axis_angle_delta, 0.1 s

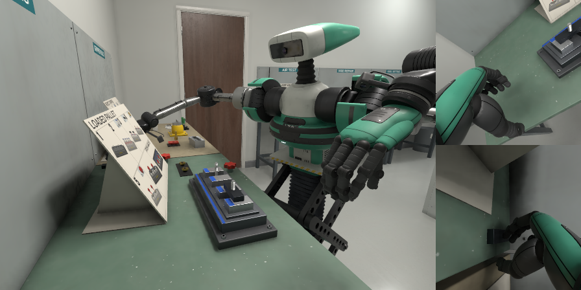R 632 -504 27, 38 -45 -81, 83 55 8, 35, tips 15 22 124, 23 72 125, 6 72 125, -10 40 66, -22 39 59. L 439 345 171, 0 0 -100, -94 35 -1, 72, tips 15 -3 125, 21 -90 125, 4 -91 126, -13 -91 122, -28 -92 108. Base. Camera 825 486 335, -58 -77 -26, -80 60 0

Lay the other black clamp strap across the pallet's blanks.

right position: -0.3 0.1 -0.1; rotation: -0.36 0.92 -0.14 0.1; gripper: 3.5; thumb: 0.0 0.0 0.0; index: 0.1 0.1 0.0; ring: 0.0 0.0 0.0; little: 0.0 -0.1 0.0
left position: 0.0 0.0 0.0; gripper: 7.2; thumb: 0.0 0.0 0.0; index: 0.0 0.0 0.0; middle: 0.0 0.0 0.0; ring: 0.0 0.0 0.0; little: 0.0 0.0 0.0
base: 0.0 0.0 0.0
